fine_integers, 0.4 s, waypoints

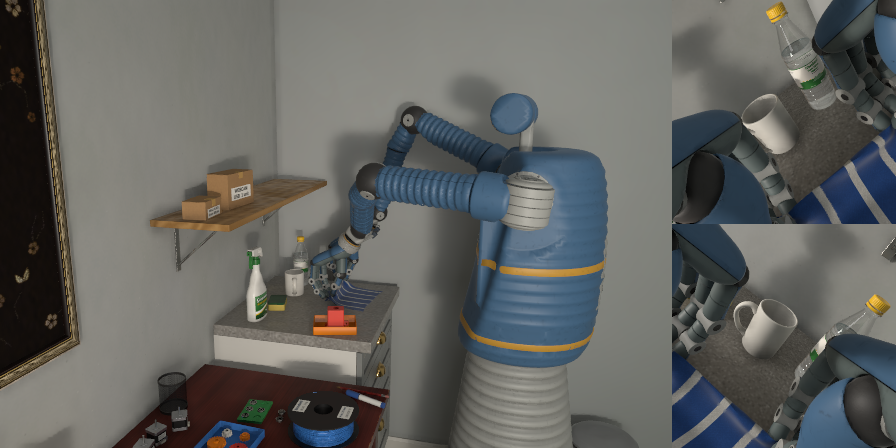R 700 -450 927, 0 0 -100, 99 16 0, 0, tips 27 66 195, 38 88 199, 7 83 197, -22 83 194. L 701 -259 923, 1 0 -100, -98 21 -1, 0, tips 27 -65 196, 37 -88 199, 7 -84 197, -22 -84 194. Camera 128 1709 1637, 26 -94 -21, -96 -27 0
70011,-45032,92700,20391,23850,44,0,2687,6607,19545,3767,8778,19923,703,8336,19730,-2182,8298,19401,70103,-25919,92290,-19770,24355,-55,0,2664,-6512,19588,3745,-8805,19921,689,-8415,19711,-2171,-8357,19372

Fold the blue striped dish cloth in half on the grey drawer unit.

68231,-44906,95121,20405,23894,0,0,2871,8362,18877,3669,7510,19444,787,8124,19633,-2183,8288,19402,68146,-25855,94799,-19765,24383,37,46,2889,-8396,18882,3618,-7462,19429,705,-8289,19633,-2172,-8414,19373
